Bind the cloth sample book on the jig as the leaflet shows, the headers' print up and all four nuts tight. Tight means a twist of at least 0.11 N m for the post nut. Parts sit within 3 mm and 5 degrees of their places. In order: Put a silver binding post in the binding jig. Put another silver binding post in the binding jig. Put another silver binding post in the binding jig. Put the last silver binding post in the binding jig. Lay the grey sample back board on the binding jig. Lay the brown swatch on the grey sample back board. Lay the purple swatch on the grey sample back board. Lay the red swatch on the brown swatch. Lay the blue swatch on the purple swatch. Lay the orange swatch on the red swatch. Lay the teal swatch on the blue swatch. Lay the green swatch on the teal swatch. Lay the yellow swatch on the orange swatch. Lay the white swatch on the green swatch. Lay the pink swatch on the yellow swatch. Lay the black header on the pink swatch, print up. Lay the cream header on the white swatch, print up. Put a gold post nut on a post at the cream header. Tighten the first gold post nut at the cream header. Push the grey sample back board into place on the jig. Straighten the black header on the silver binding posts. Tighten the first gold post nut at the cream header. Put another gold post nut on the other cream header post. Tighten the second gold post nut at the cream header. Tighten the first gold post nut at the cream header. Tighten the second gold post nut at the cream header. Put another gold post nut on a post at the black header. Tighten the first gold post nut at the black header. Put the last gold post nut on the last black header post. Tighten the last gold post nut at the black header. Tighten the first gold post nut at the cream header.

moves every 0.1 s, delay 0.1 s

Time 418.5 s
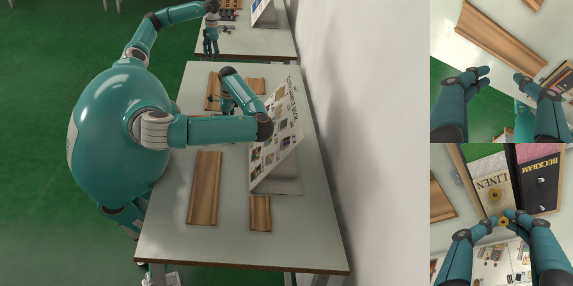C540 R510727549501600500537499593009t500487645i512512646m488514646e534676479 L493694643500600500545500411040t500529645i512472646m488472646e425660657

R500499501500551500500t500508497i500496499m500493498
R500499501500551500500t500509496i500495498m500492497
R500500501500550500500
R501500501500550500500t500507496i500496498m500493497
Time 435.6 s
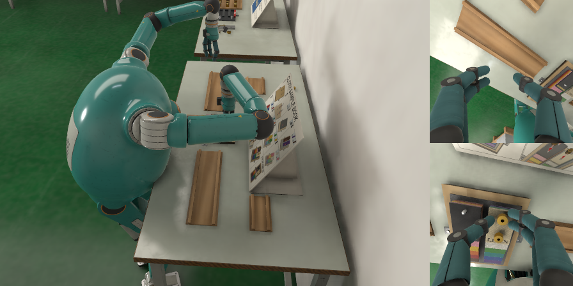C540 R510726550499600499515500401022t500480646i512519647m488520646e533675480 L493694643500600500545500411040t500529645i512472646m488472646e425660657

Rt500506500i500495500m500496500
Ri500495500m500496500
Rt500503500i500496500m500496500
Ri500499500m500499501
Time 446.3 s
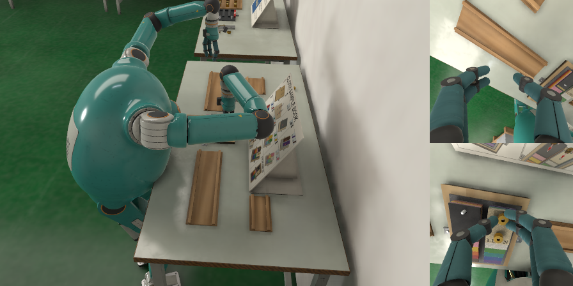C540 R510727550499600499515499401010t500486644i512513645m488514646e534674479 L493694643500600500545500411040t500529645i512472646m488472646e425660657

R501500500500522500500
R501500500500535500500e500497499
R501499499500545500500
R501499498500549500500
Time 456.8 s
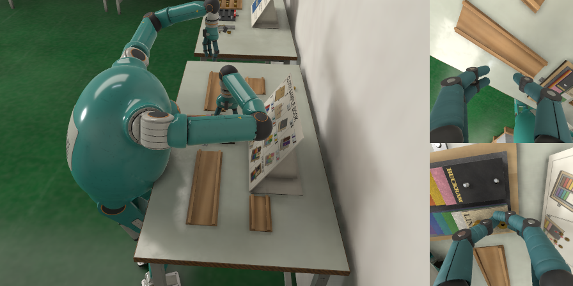C540 R510727552500600499598500482000t500489644i512495641m488516647e533678481 L493694643500600500545500411040t500529645i512472646m488472646e425660657

R502500499500514499500
R502500499500509499500
hold
hold
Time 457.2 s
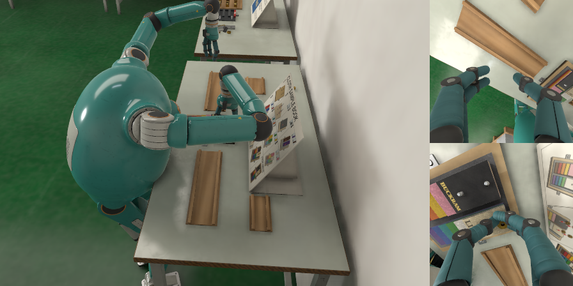C540 R511727552500600500593499464000t500489644i512495641m488516647e533678481 L493694643500600500545500411040t500529645i512472646m488472646e425660657

R502500499500508500500
R502500498500516500500
R502500498500519500500
R502500498499519500500
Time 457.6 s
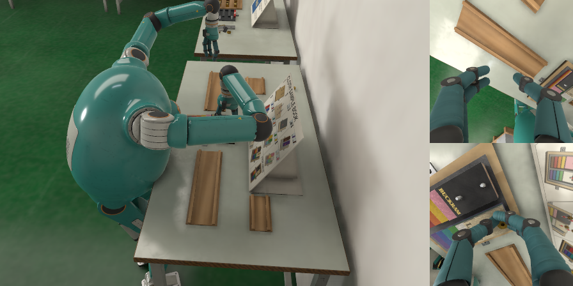C540 R511727552500600500588500453000t500489644i512495641m488516647e533678481 L493694643500600500545500411040t500529645i512472646m488472646e425660657

R502500498499518500500
R501500498500517500500
R501500498500511500500
R501500498500504500500
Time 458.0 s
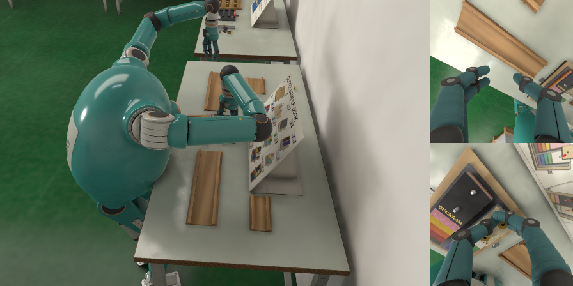C540 R511727551500600499572500431000t500489644i512494641m488516647e533679481 L493694643500600500545500411040t500529645i512472646m488472646e425660657

hold
hold
Rt500511495i500497498m500487495
Rt500499500i500499500m500499500
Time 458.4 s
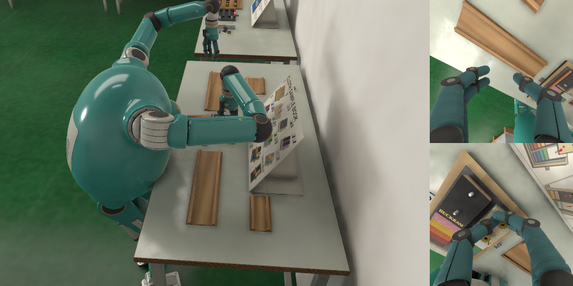C540 R511727551500600499570500429001t500487644i512495641m488516647e533679481 L493694643500600500545500411040t500529645i512472646m488472646e425660657

Rt500499500i500502500m500501500
Rt500498500i500503500m500503500
Rt500498500i500505501m500504500
Rt500494500i500514503m500507500
Rt500492500i500518504
Ri500517504m500505500
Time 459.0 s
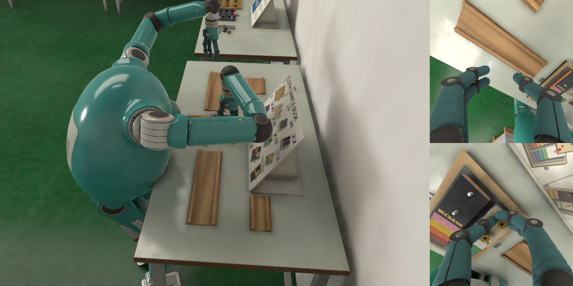C540 R511727551500600499570499429009t500483645i512500642m488520647e533679480 L493694643500600500545500411040t500529645i512472646m488472646e425660657

Rt500498501i500512503m500503500
Ri500508502
hold
Rt500502500i500501501m500499500
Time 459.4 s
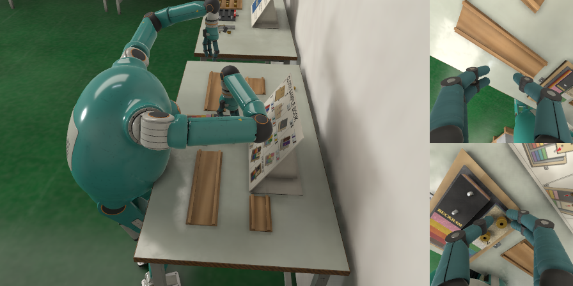C540 R511727551500600499570500429026t500478645i512517646m488524647e533679480 L493694643500600500545500411040t500529645i512472646m488472646e425660657

Rt500507498i500496499m500493499
Rt500513495i500491497m500489497
Rt500499500i500502500m500497500
hold
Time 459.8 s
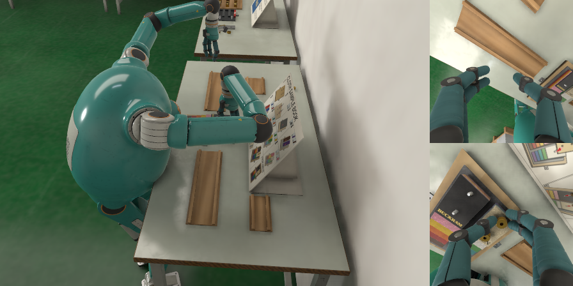C540 R511727551500600499570500429013t500485643i512514645m488517645e533679480 L493694643500600500545500411040t500529645i512472646m488472646e425660657

Rt500492502
R500500500500498500500t500496501
R499500500500495500500
R499500500500490500500
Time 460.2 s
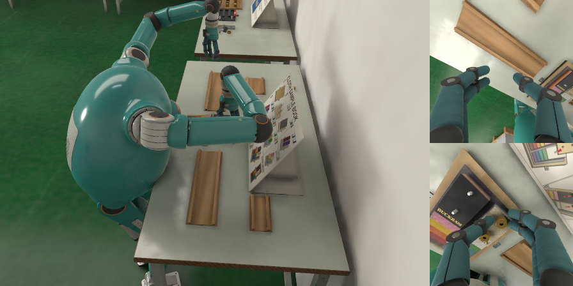C540 R511727551500600499571499430024t500479645i512520646m488520646e533679480 L493694642500600500545500411040t500529645i512472646m488472646e425660657

R499500500500485500500
R498500499500482500500t500500501
R498500499500482500500
R498500499500482500500
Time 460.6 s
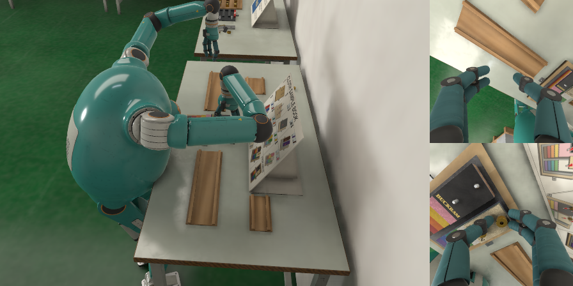C540 R511727551500600499586500448024t500478646i512520646m488520646e533679480 L493694643500600500545500411040t500529645i512472646m488472646e425660657

R498500499500482500500
R499500499500482500500t500500499
R499501498500482500500
R499501498500482500500
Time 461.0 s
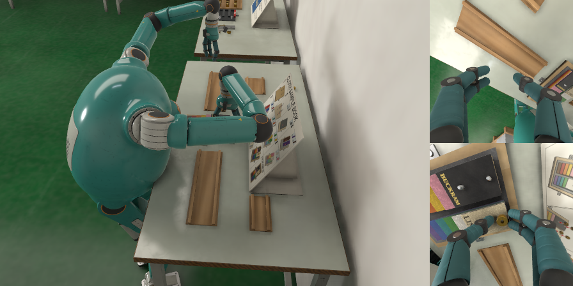C540 R510727550500600500597500474024t500479646i512520646m488520646e533679480 L493694643500600500545500411040t500529645i512472646m488472646e425660657

R500500499500482500500
R500500499500482500500e501495499
R500500498500482500500
R500500498500482500500
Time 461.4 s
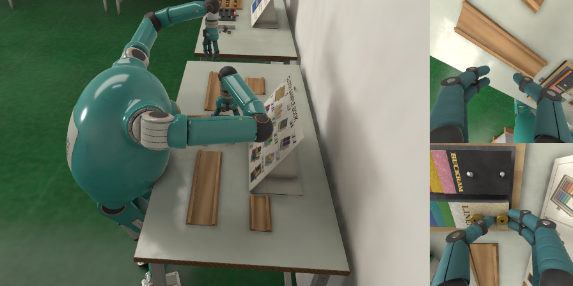C540 R510727550501600500600499502024t500479645i512520646m488520646e533678480 L493694643500600500545500411040t500529645i512472646m488472646e425660657

R500500499500482500500
R500500499500482500500
R501500498500482500500
R502500498500482500500
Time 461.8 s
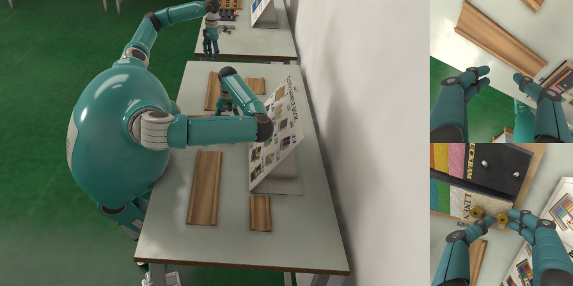C540 R510727549501600500596499529024t500479645i512520646m488520646e533677479 L493694643500600500545500411040t500529645i512472646m488472646e425660657

R502500499499482500500
R501500499499484500500
R501499500500488500500
R501499500500493500500
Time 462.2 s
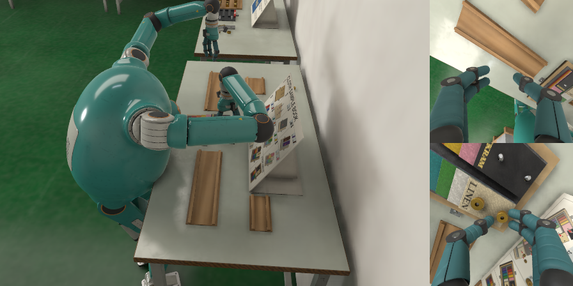C540 R511727548501600499585500553024t500479645i512520646m488520646e534677478 L493694643500600500545500411040t500529645i512472646m488472646e425660657

R500500500500497500500
hold
R500500500
hold
Rt500504500i500496500m500495500
hold
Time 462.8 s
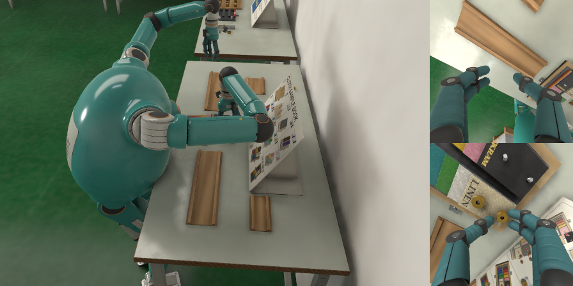C540 R511727548501600499583500556024t500479645i512520646m488520646e534677478 L493694643500600500545500411040t500529645i512472646m488472646e425660657

Ri500496500
Rt500504500i500499500m500495500
Rt500504500i500501500m500495500
Rt500504500m500495500
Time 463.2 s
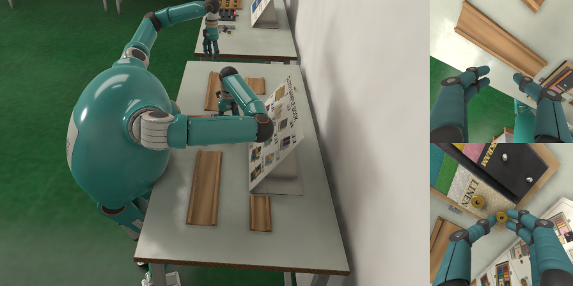C540 R511727548501600499583500556015t500484645i512517647m488514647e534677478 L493694643500600500545500411040t500529645i512472646m488472646e425660657

Rt500499500m500495500
Rm500495500
Rm500495500
Rt500501500m500499500
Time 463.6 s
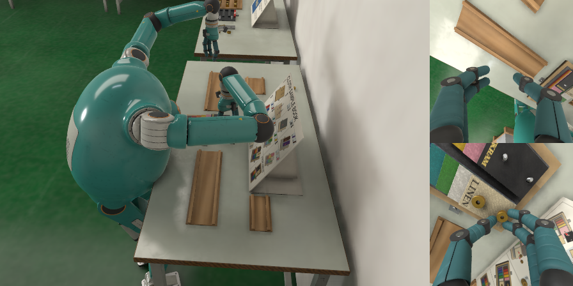C540 R511727548501600499583500556012t500484645i512518647m488508647e534677478 L493694643500600500545500411040t500529645i512472646m488472646e425660657

Rt500511496i500492497m500494496
Rt500503500i500497500m500497500
Rt500499500i500500501m500500501
Rt500509496i500492497m500495498
Rt500520490i500484493m500487493
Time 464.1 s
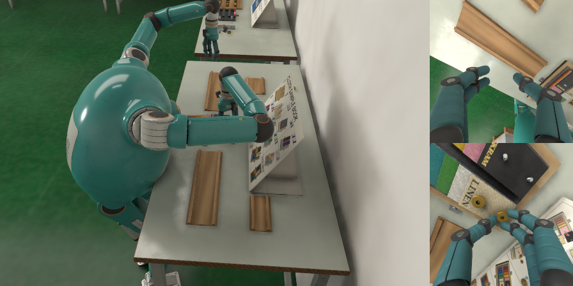C540 R511727548501600499583500556009t500485645i512518647m488505646e534677478 L493694642500600500545500411040t500529645i512472646m488472646e425660657

Rt500525487i500479491m500482490
Rm500487493
Ri500479491
Ri500478491
R501500501500504500500
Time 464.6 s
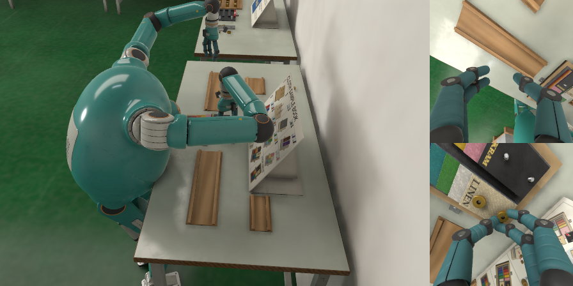C540 R511727548501600499582500557000t500489644i512517646m488495641e534677478 L493694642500600500545500411040t500529645i512472646m488472646e425660657

R500500500500511500500
R500500500500516500500
R500500501500518500500
R500500501500514500500
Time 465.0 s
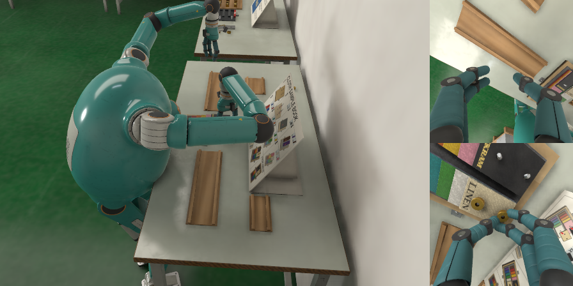C540 R511727548501600499589500545000t500489644i512517646m488495641e534677478 L493694642500600500545500411040t500529645i512472646m488472646e425660657

R500500501501507500500
hold
hold
hold
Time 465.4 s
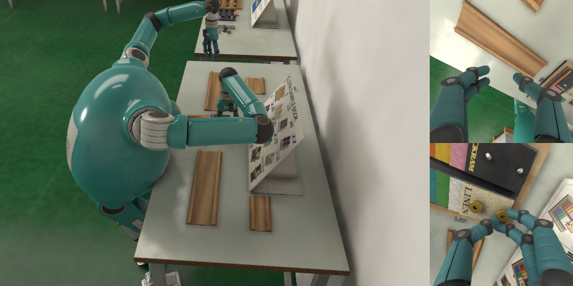C540 R511727548501600500594499533000t500489644i512516646m488495641e534678478 L493694642500600500545500411040t500529645i512472646m488472646e425660657

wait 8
R499500503
R499500504i500477490
R499500504
hold
hold
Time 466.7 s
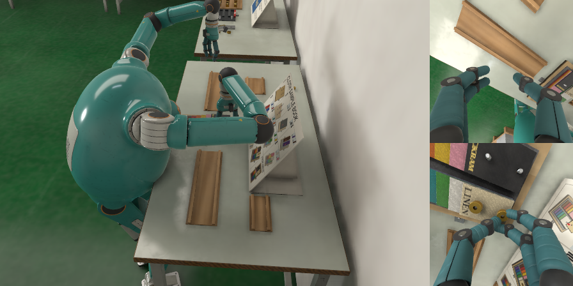C540 R511728548501600499595499533000t500493642i512514645m488492640e534678478 L493694642500600500545500411040t500529645i512472646m488472646e425660657

Rt500519490i500481492m500495498
hold
hold
Rt500516491i500479492m500497499
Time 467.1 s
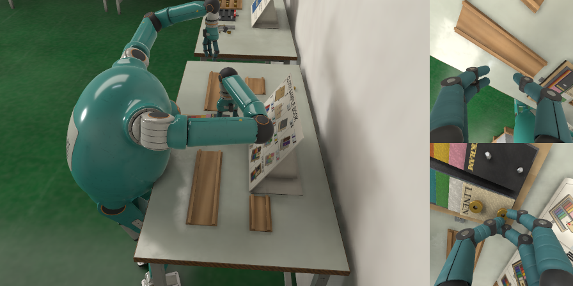C540 R510728547501600499595499533000t500498641i512515646m488487638e534678478 L493694642500600500545500411040t500529645i512472646m488472646e425660657

Ri500478491
hold
Rt500511493i500480491m500497499
hold
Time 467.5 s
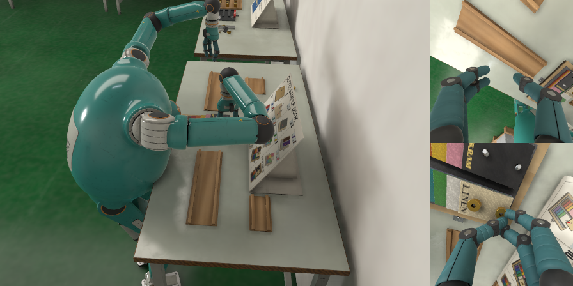C540 R511727547501600499595499532000t500502639i512512645m488486638e534678478 L494694642500600500545500411040t500529645i512472646m488472646e425660657

hold
Rt500512493
hold
hold
